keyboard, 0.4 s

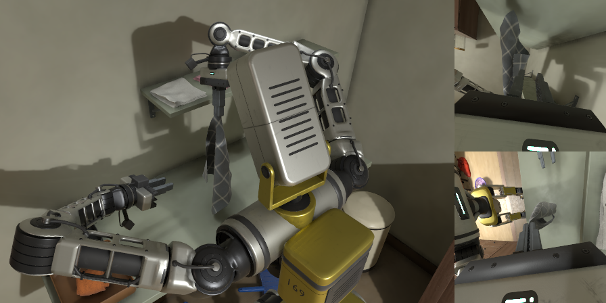R -24 538 900, -1 93 -36, -67 26 70, 2. L -182 729 808, 65 31 70, -73 0 68, 24. Base. Camera 917, 0 60 80, 100 0 0

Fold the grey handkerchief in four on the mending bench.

R> z3 L> d4 f2 w1 k2 q3 j1
